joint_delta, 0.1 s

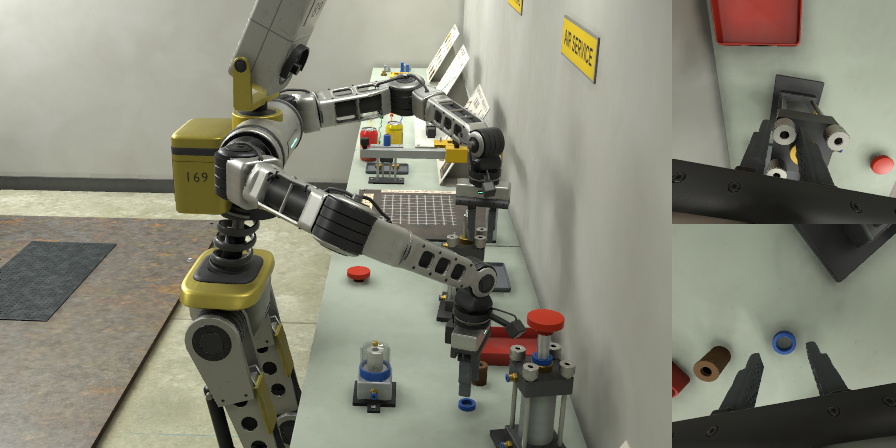R joints 88 48 -117 85 -89 61 -127, 476 -295 54, 0 0 -100, -28 -96 0, 50. L joints 100 20 -107 79 -78 79 136, 507 82 198, 0 0 -100, -99 17 0, 29. Torso joints 464. Base. Camera 388 -1694 865, -10 93 -34, 99 11 0

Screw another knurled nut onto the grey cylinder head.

L506498491500507494711500
